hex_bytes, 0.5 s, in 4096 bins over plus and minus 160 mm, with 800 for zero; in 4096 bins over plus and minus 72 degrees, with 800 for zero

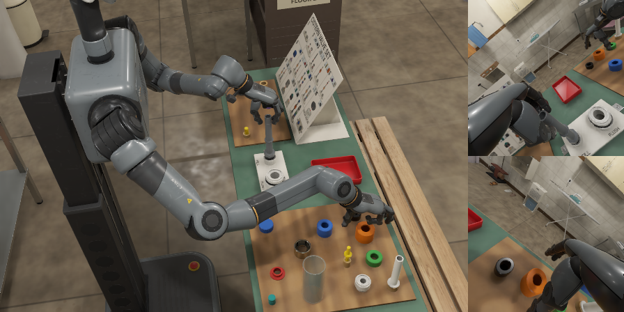R 283 1232 947, 0 100 0, 99 0 13, 96, tips 17 -13 122, 29 106 124, 6 107 124, -13 40 67. L 19 1116 1276, 4 100 -3, -100 3 -5, 27, tips 17 -25 124, 25 -69 125, 6 -68 125, -13 -40 67. Base. Camera 1310, -5 70 71, 100 8 0

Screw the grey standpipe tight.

8008008008008008000008008008008008008008008008008008008008057F37FA7C67C6364B85800800800800800800800800800800800800800800800
